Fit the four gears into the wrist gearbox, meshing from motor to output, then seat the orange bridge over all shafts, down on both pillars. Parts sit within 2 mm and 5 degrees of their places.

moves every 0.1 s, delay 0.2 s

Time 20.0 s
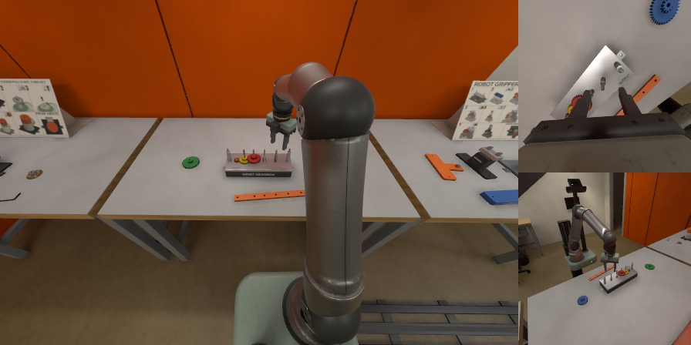C549 R529620390500600500572500430052e531534304

R549510499
R548516500
R546523500
R543528499
R541529499500499499500
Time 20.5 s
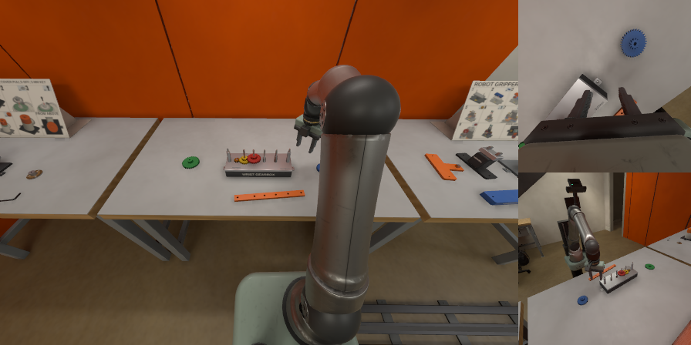C549 R556626390499600500572500431052e540536308

R540529500
R536529500
R529528500
R517522500e506509511
R506515500e501506507
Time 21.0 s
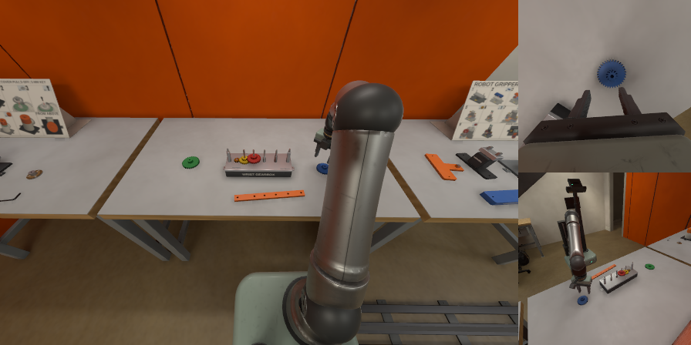C549 R577642389500600500573500431052e548543316

R501508500e499503503
hold
hold
hold
hold
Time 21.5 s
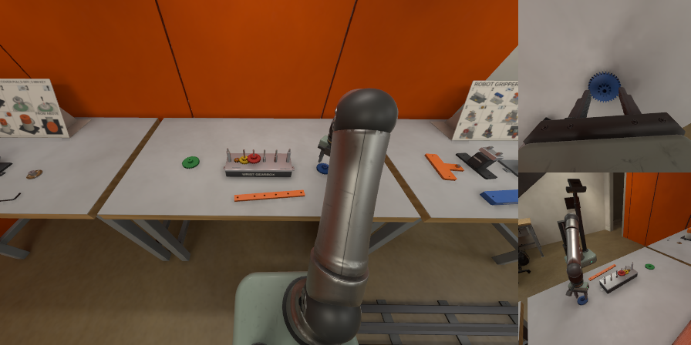C549 R581648389500600500573500431052e549544318

R499505499
R499510499
R499511500
R500510500
R500506500
hold
